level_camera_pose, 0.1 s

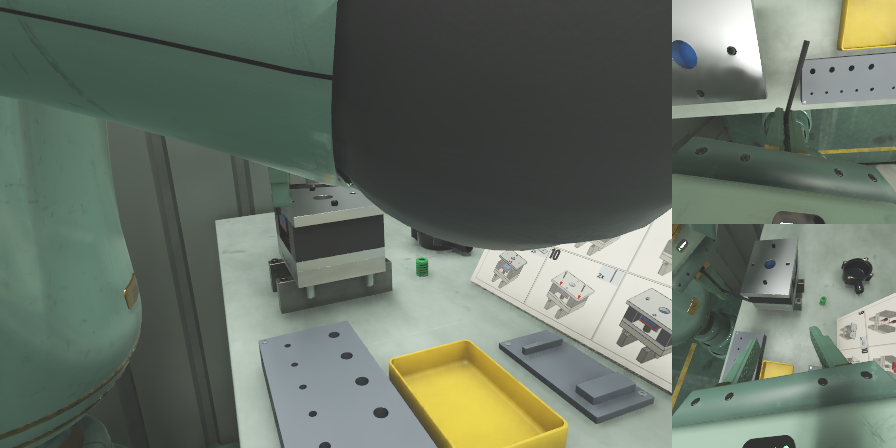R 128 40 418, -41 70 58, 81 0 59, 70. L -71 96 475, 0 100 0, 0 0 -100, 4. Base. Camera 287, -2 27 96, 100 7 0
R532510355459570558581500559070 L482524369500600500500500400004 B500500500

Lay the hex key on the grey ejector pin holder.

R532510355459570558581500558070 L482527363500600500490500401000
